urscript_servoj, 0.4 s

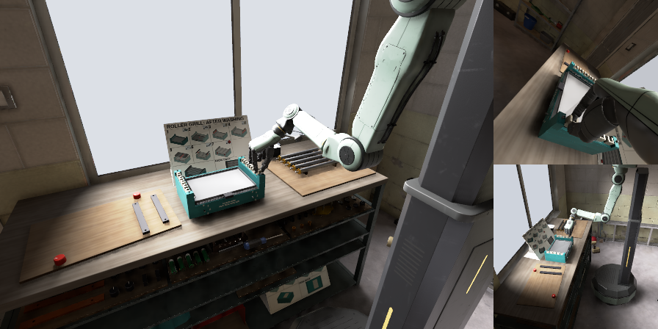R joints -2 7 94 42 -89 -77, 524 164 135, 6 11 -99, 14 98 12, 0, tips 18 40 149, 22 63 150, 8 53 81, -13 50 72. Torso joints 767. Base. Camera -350 574 633, 83 -34 -44, -38 -92 -1
servoj([-0.0366, 0.1271, 1.6330, 0.7367, -1.5482, -1.3376])
rq_move(255)
set_thumb([0.018, 0.040, 0.149])
set_index([0.022, 0.063, 0.150])
set_middle([0.008, 0.053, 0.081])
set_ring([-0.013, 0.050, 0.072])
set_torso([0.767])
set_base([0.000, 0.000, 0.0000])

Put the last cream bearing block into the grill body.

servoj([-0.0373, 0.1261, 1.6048, 0.7368, -1.5263, -1.3565])
set_thumb([0.019, 0.044, 0.147])
set_index([0.022, 0.060, 0.149])
set_base([0.000, 0.000, 0.0002])
